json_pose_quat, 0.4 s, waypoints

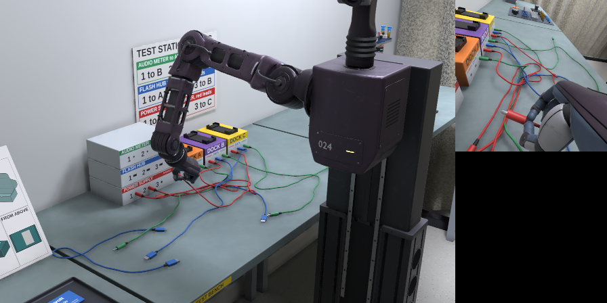R 58 -532 927, -10 -41 -91, -89 44 -11, 0, tips 14 30 91, 16 44 92, 6 38 53, -9 36 48, -18 35 44. Base. Camera 1204 548 1642, -73 -58 -37, -62 78 1
{"arm": {"position": [0.058, -0.532, 0.927], "rotation": [0.151, 0.505, -0.835, 0.155], "gripper": 0.000, "thumb": [0.014, 0.030, 0.091], "index": [0.016, 0.044, 0.092], "middle": [0.006, 0.038, 0.053], "ring": [-0.009, 0.036, 0.048], "little": [-0.018, 0.035, 0.044]}, "base": [0.000, 0.000, 0.000]}

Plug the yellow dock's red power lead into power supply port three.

{"arm": {"position": [0.030, -0.557, 0.914], "rotation": [0.125, 0.637, -0.740, 0.177], "thumb": [0.015, 0.035, 0.088], "index": [0.017, 0.039, 0.090], "little": [-0.018, 0.034, 0.044]}}
